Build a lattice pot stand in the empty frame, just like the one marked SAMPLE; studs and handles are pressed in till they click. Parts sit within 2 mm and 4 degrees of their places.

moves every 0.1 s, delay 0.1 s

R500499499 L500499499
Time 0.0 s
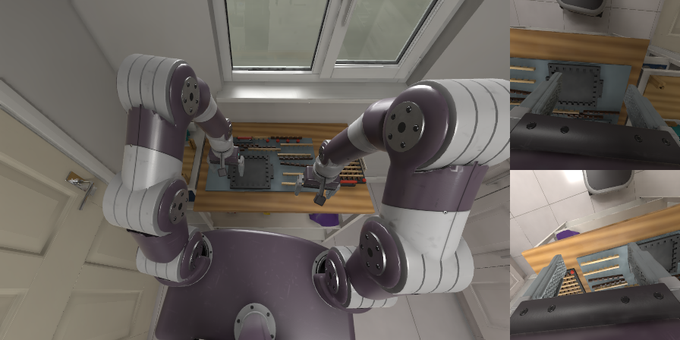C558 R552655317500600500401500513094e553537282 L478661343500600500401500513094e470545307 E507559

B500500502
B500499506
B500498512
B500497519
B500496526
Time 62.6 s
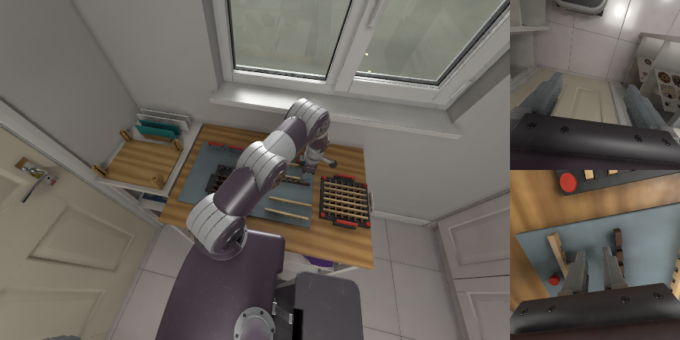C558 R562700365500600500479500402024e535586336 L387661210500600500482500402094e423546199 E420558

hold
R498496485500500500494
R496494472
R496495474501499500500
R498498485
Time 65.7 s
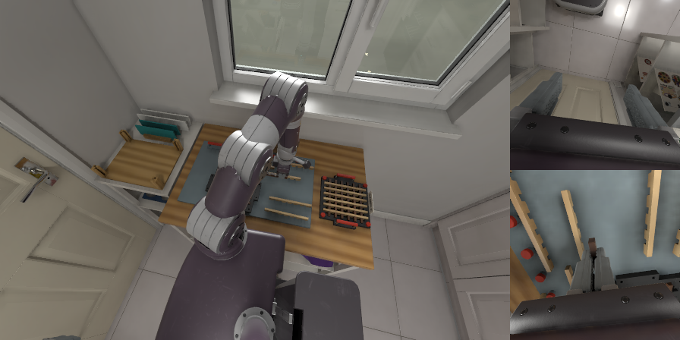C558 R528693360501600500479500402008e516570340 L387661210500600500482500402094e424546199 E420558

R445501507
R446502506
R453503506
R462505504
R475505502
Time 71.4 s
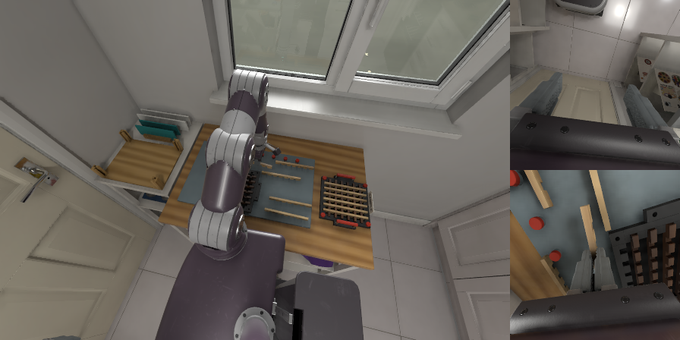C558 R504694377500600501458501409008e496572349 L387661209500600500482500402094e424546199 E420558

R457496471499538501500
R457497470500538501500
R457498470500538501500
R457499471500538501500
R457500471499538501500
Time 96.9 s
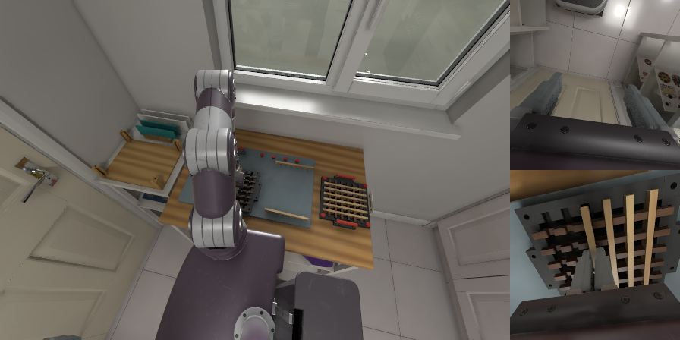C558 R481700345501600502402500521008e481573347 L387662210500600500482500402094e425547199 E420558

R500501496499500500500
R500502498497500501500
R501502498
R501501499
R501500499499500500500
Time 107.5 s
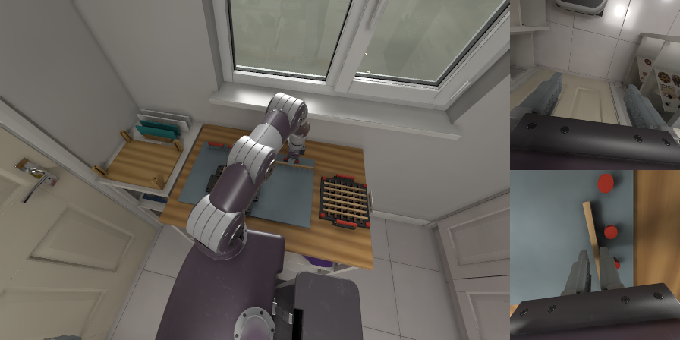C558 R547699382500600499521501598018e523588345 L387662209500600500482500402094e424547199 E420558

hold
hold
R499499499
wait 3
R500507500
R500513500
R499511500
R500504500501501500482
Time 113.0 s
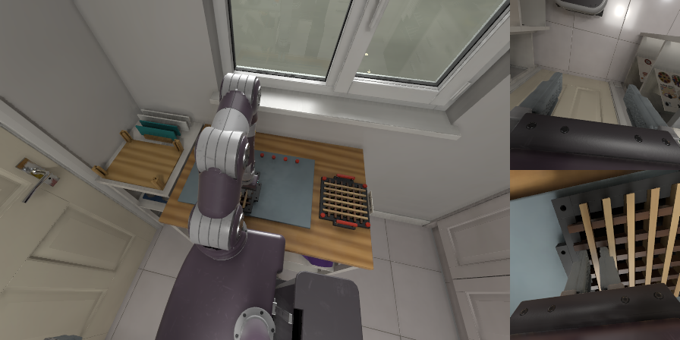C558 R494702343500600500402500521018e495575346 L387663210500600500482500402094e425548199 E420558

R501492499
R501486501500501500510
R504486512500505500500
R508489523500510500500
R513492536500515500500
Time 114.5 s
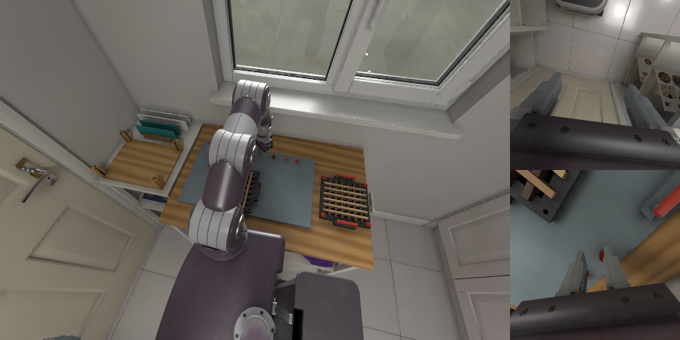C558 R513697395500600499442500582028e502586353 L387661209500600500482500402094e425547198 E420558

R504505510501505500500
R502503503
hold
hold
hold
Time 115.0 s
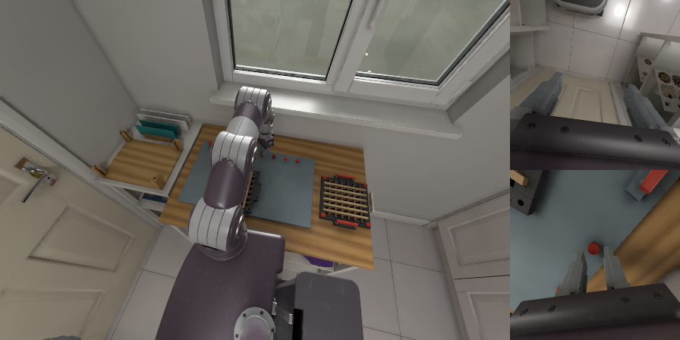C558 R514699398500600500446500584028e502589354 L387662209500600500482500402094e425547198 E420558

R500507499
R501513499
R501511498
R501504499
hold
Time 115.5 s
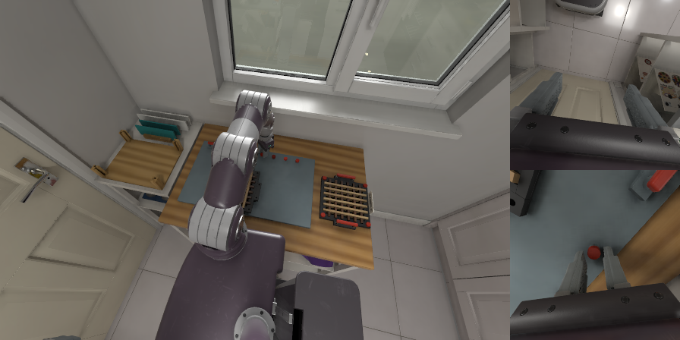C558 R515703398500600500446500584028e503593354 L387661209500600500482500402094e425547198 E420558

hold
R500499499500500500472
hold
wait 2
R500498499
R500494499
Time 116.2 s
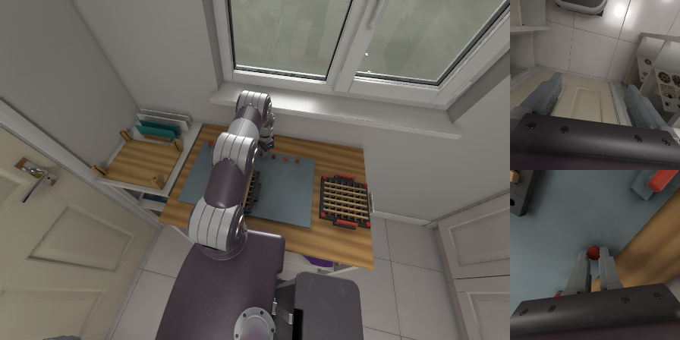C558 R515703398500600500446500584017e503593354 L387662209500600500482500402094e425547198 E420558

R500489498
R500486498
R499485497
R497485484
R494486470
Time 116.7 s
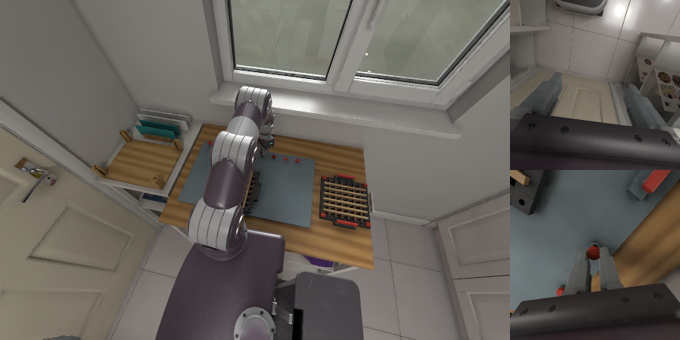C558 R514698397500600500446500584017e502586352 L387662209500600500482500402094e425547198 E420558

R490491457
R488496450
R488500453
R490503462
R494505475
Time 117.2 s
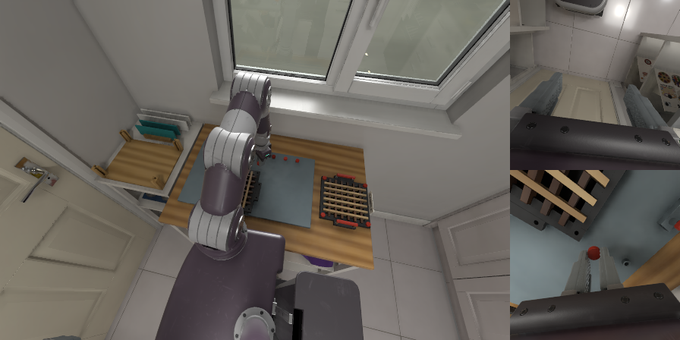C558 R509695375500600501446499584017e501574347 L387662210500600500482500402094e425547199 E420558

R497505487
R499503494
hold
hold
hold
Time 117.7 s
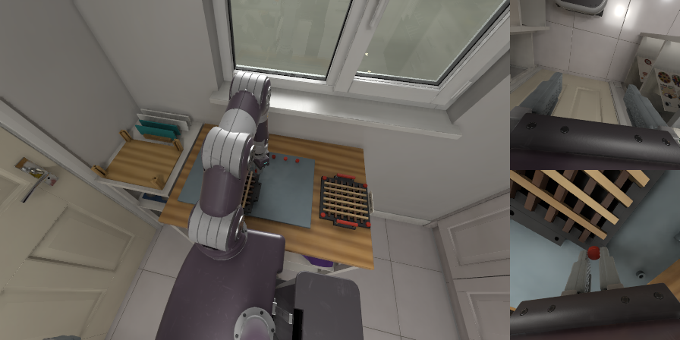C558 R508697370500600500446500584017e501574346 L387662209500600500482500402094e425547199 E420558

R501503500
R502508501
R502508501
R501506500
R500505500
R500505499
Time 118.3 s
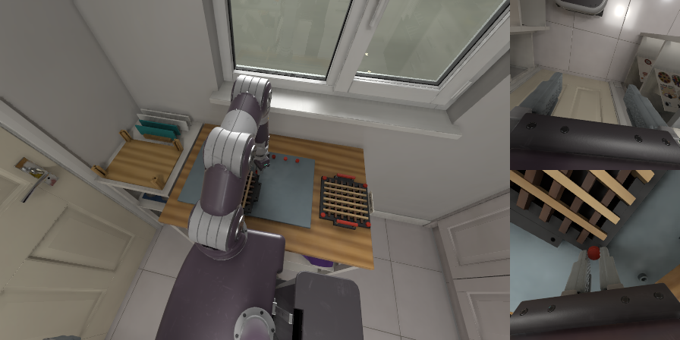C558 R508701370500600500446500584017e502578348 L387661209500600500482500402094e425547198 E420558

R500505499
R501504499
hold
hold
R500501499
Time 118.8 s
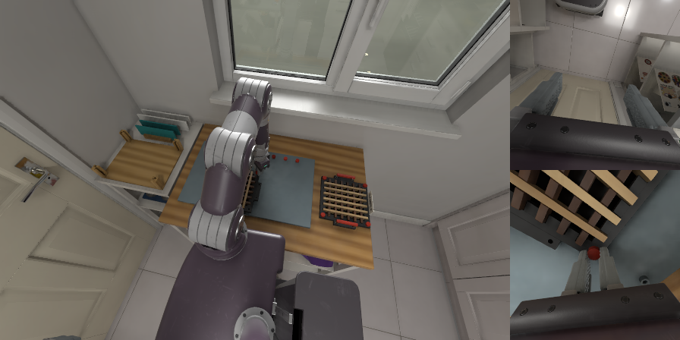C558 R508702371500600500446500584017e502579349 L387662210500600500482500402094e425547199 E420558

R501500499
R501499499
hold
hold
R501499499500500499514
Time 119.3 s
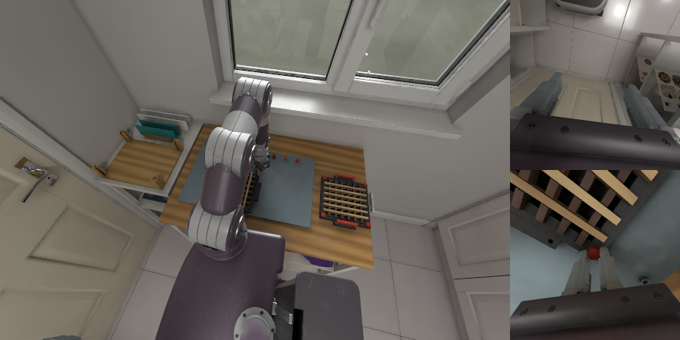C558 R508702371500600500446500584017e502579348 L387662210500600500482500402094e425547199 E420558

R501499499500500500509
R500499499
hold
R500495499
R500489499
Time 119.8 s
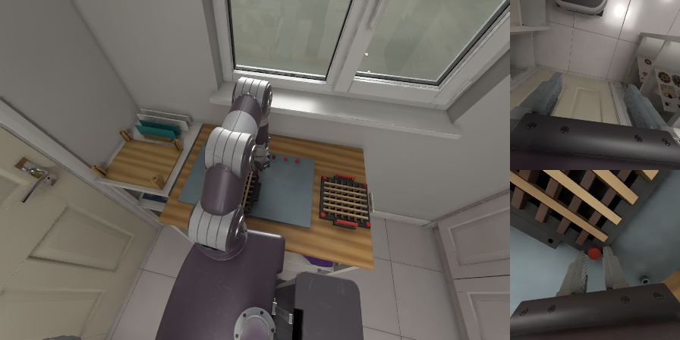C558 R508702370500600500446500584026e502578348 L387661209500600500482500402094e425547198 E420558

R504485504500495500500
R510485513500487500500
R518488522500480500505
R523492529500474500500
R526496533500470500497
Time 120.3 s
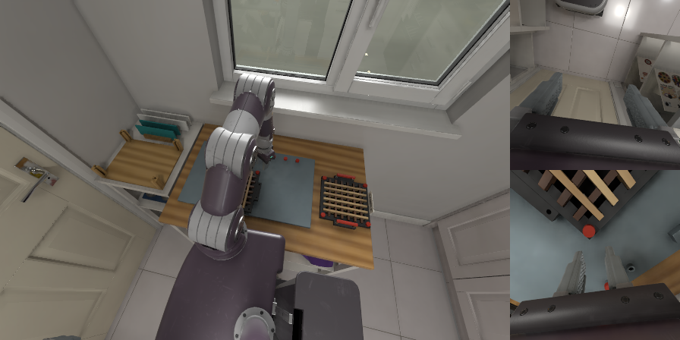C558 R515695379499600500425500566031e505577347 L387662210500600500482500402094e425547199 E420558

R527499533500469499500
R525502530501472499500
R520505526501476500500
R514507519501483500500
R508507511501490499500
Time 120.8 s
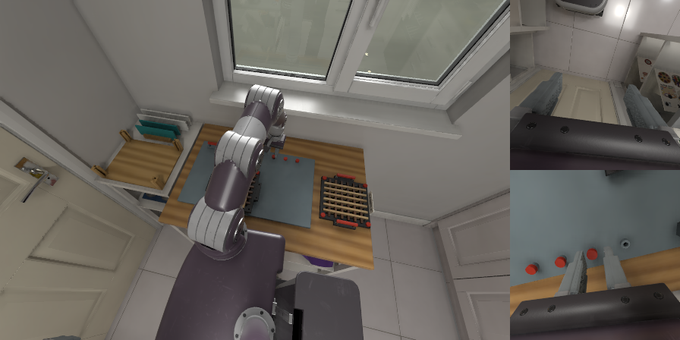C558 R527697394499600500403499525028e510588351 L387661209500600500482500402094e424547198 E420558

R504505504501495499500
R501502501
hold
R500499499
hold
hold
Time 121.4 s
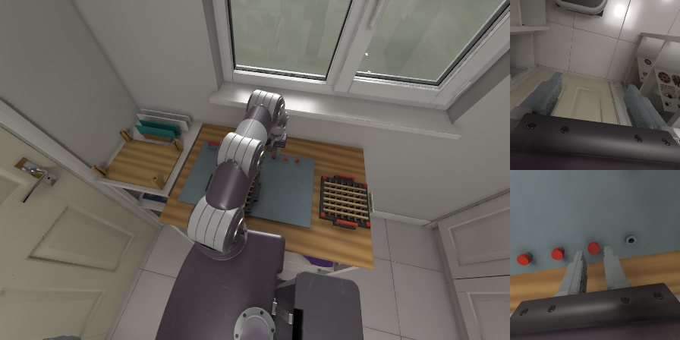C558 R528699396500600500402500521028e510590351 L387662209500600500482500402094e425547198 E420558

R500507499
R501513498
R501511498
R500505499
R500500499500500500500
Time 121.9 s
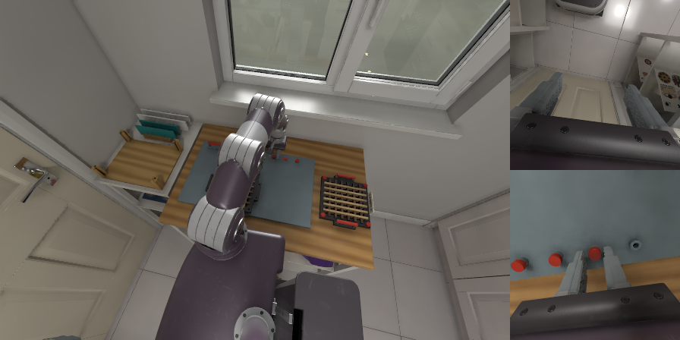C558 R528704395500600500402500521028e511594352 L387661209500600500482500402094e424547198 E420558

hold
hold
R500499500500500500472
hold
hold
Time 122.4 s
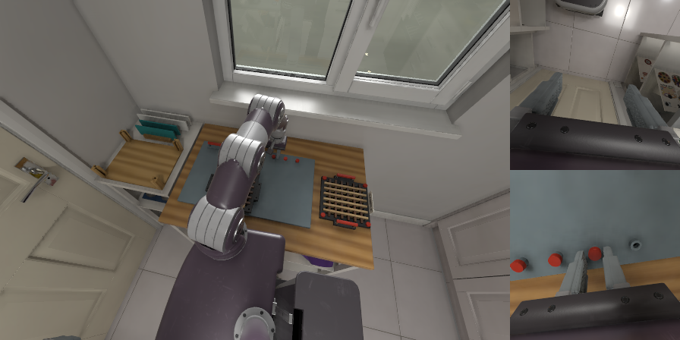C558 R528703395500600500402500521017e511594352 L387662209500600500482500402094e425547198 E420558

hold
R500498499
R500494499
R500489499
R500485499
R498485498
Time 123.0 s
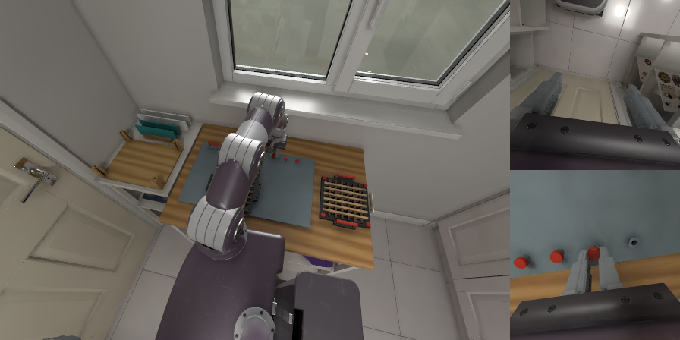C558 R528700395500600500402500521017e511591351 L387661209500600500482500402094e425547198 E420558

R487486496500496500500
R473488494500491500500
R461490491500487500500
R453492489500485501500
R450494488499484501500
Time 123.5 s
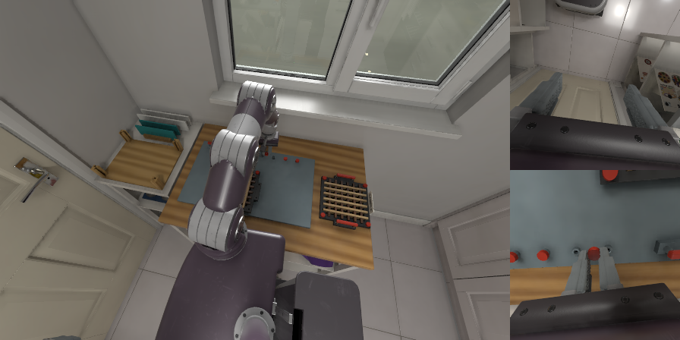C558 R513694392500600501400500504017e502582351 L387662209500600500482500402094e425547198 E420558

R451496489499483500500
R452497489500483500500
R452498489500483501500
R452499488499484501500
R451500488499484501500
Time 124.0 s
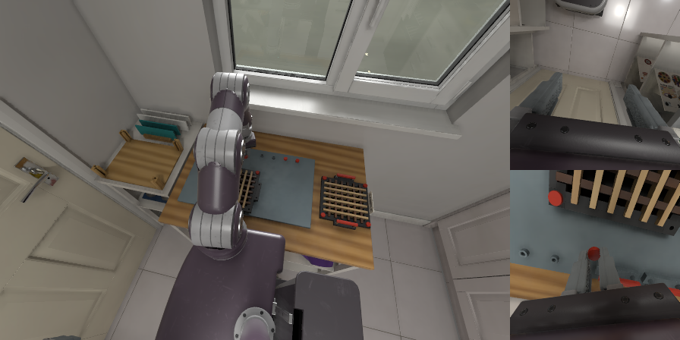C558 R487693387501600500404501474017e485576350 L387662209500600500482500402094e425547199 E420558

R451502488500483501500
R452503489500483501500
R457504489500486501500
R466505491500489501500
R478505493500492501500
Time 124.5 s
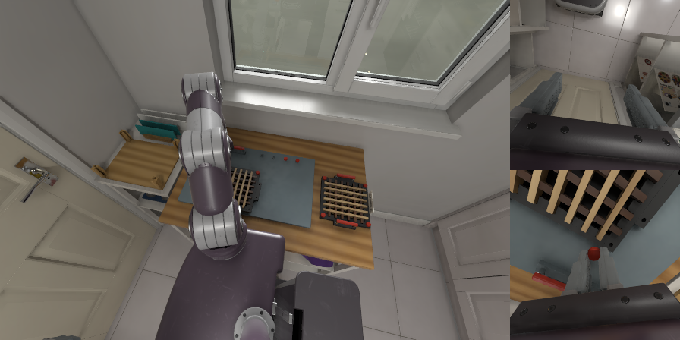C558 R464695382500600500414500449017e470576349 L387662209500600500482500402094e425547199 E420558

R488505496
R496503497500498500500
hold
hold
hold
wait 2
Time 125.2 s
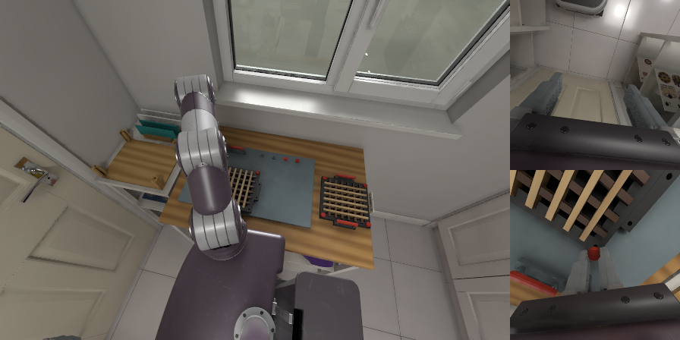C558 R461697381500600500416500445017e468578349 L387662209500600500482500402094e425547199 E420558

hold
R502499500
hold
R501498499
hold
R500500499
R500504498
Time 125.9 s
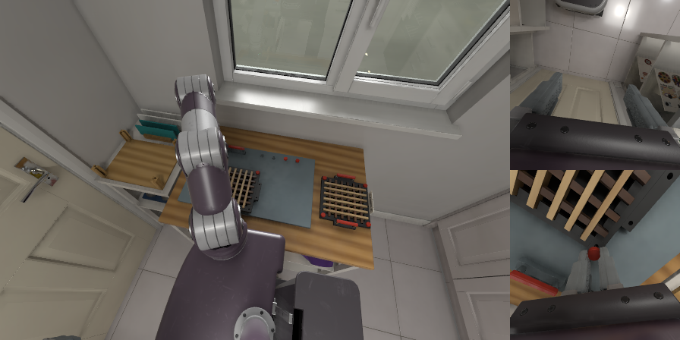C558 R461697381500600500416500445017e468578349 L387662209500600500482500402094e425547199 E420558

R499508497
R499508498501500501500
R500506499
R501505499
R501505499
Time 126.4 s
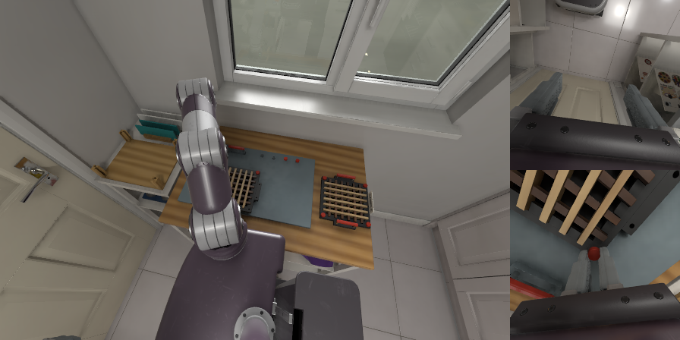C558 R461701381499600500416500445017e468581350 L387662209500600500482500402094e425547199 E420558

R501506499
R501504499
R501503499
R501502499
R501501499
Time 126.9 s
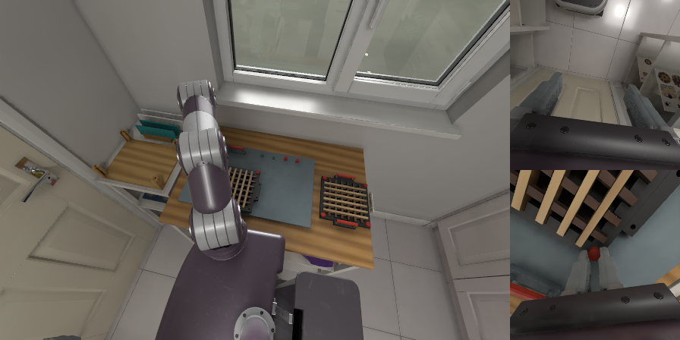C558 R461702381499600500416500445017e467582351 L387662210500600500482500402094e425547199 E420558

R501499498
hold
hold
hold
R501499498500500500514
R501499498500500500509
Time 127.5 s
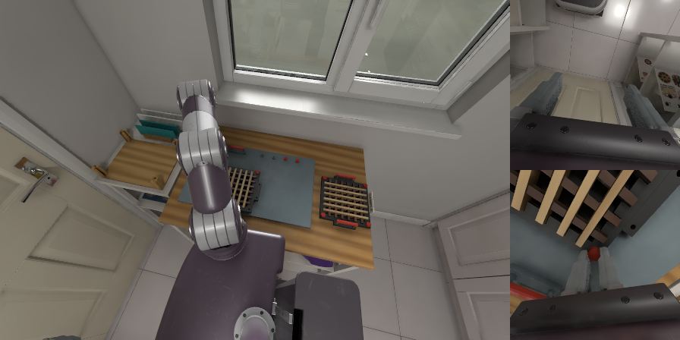C558 R461702380499600500416500445028e467582350 L387662209500600500482500402094e425547198 E420558

hold
hold
R501495500
R501488500
R508484500500504500500
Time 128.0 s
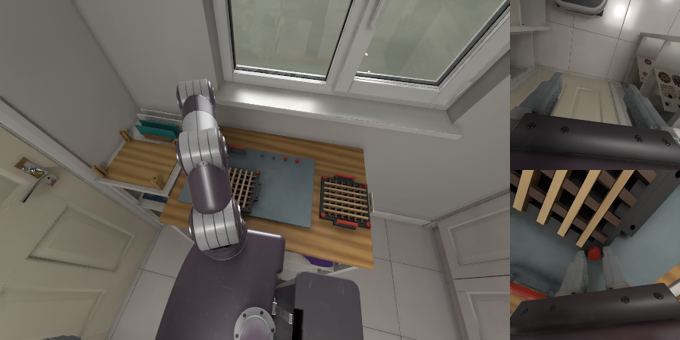C558 R461700380499600500416500445026e468580350 L387662209500600500482500402094e425547198 E420558

R521486502500512500500
R535490503500519500505
R546493504499524500500
R551494504500528500500
R552494505500529499497
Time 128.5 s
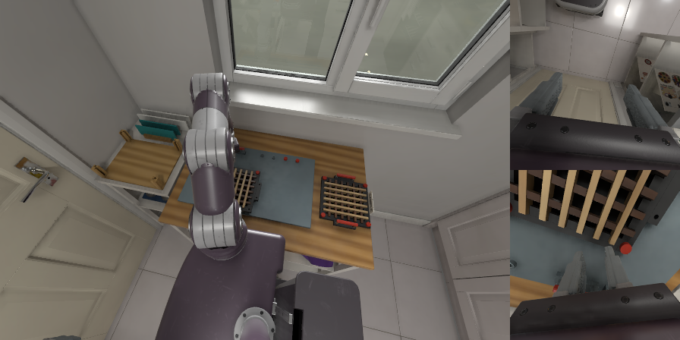C558 R479695382499600500402499478031e481576350 L387662209500600500482500402094e425547198 E420558

R552495505500529499500
R552497506500528499500
R552498506500528499500
R552500506500529500500
R551502506500529500500
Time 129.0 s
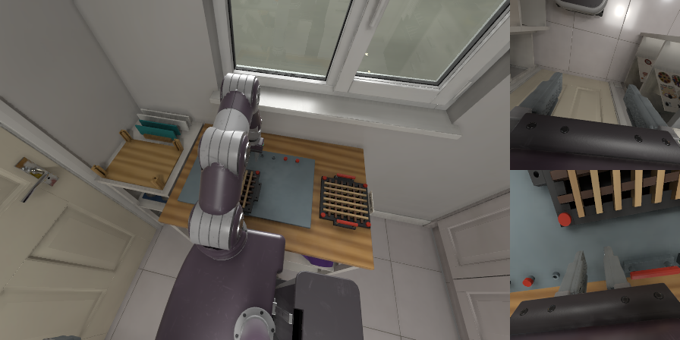C558 R506694385499600500405499530028e499578349 L387662209500600500482500402094e425547198 E420558

R551502507500529499500
R551503506501528499500
R551504505501528499500
R548504504500527499500
R541504504500523499500
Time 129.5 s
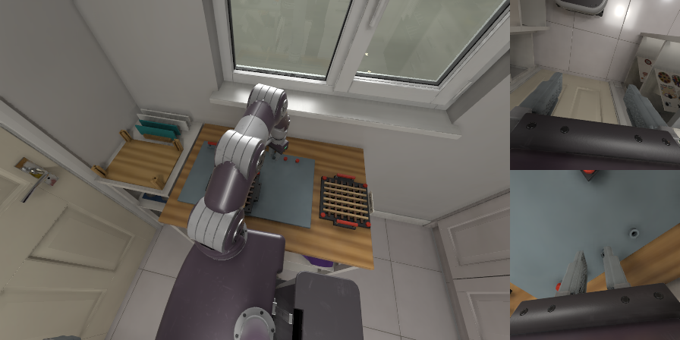C558 R533697389499600500432499574028e514586348 L387661209500600500482500402094e424547198 E420558

R529504503500516499500
R517504503501510499500
R508503501501505499500
hold
R500499500
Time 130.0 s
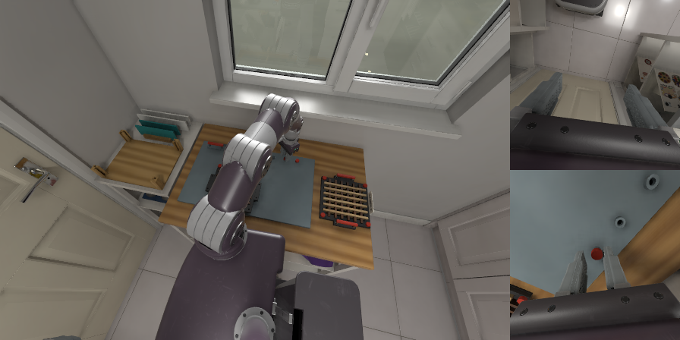C558 R542699390500600500446500584028e519591347 L387661209500600500482500402094e424547198 E420558

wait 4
R499499499
hold
R499499500
hold
hold
R499506499
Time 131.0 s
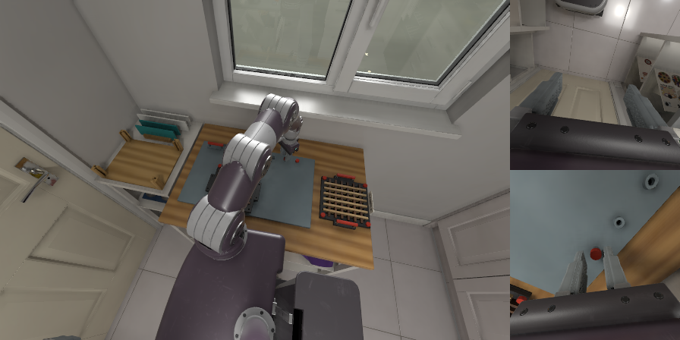C558 R541699390500600500446500584028e518591347 L387661209500600500482500402094e424547198 E420558

R498513499
R498512499
R500505500500500500472
R500501499
hold
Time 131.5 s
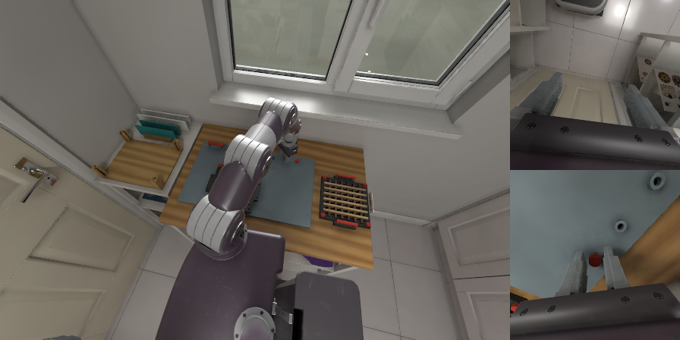C558 R541703390500600500446500584017e519595348 L387661209500600500482500402094e424547198 E420558

hold
R500498499
R500494499
R500489499
R500486498
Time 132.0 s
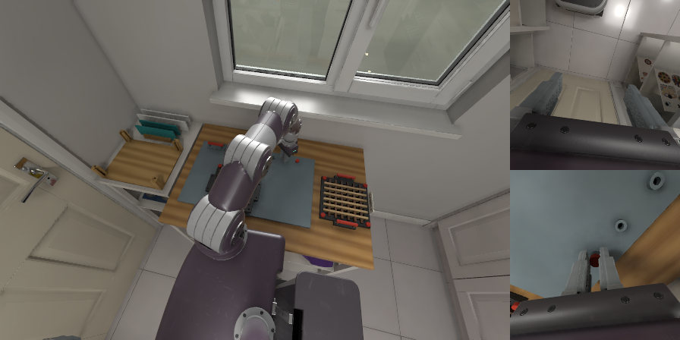C558 R541701390500600500446500584017e518593348 L387661209500600500482500402094e424547198 E420558

R499485496500499500500
R492487486500492500500
R485488476500485500500
R479491466499478500500e494470493 Le501500500
R476493459499474500500
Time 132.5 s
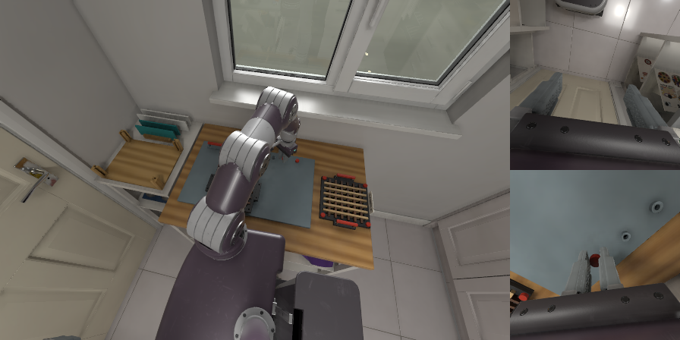C558 R535696381500600501430500571017e516581345 L387662209500600500482500402094e425547198 E420558

R474495457499472500500
R473495457499471500500
R472496458499471500500
R471498457499471501500
R472499457499471501500
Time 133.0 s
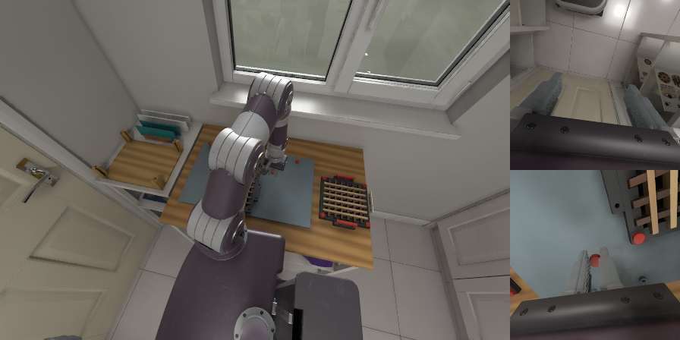C558 R521694359500600501404500527017e511570339 L387662210500600500482500402094e425548199 E420558

R473498456499472500500
R473499455500472500500
R473500455500472501500e493496498 Le501500500
R472501456499472500500
R472502457499472500500
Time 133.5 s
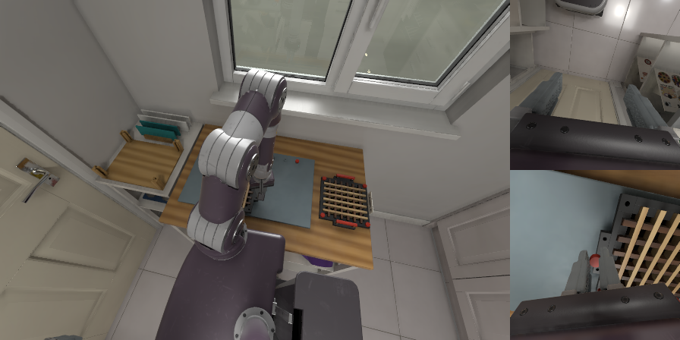C558 R506695336500600500403500475017e507568337 L387663210500600500482500402094e425548199 E420558

R476503463500475500500
R481504470500480501500
R488505480500488501500
R494505488500494500500
R498503495500497500500
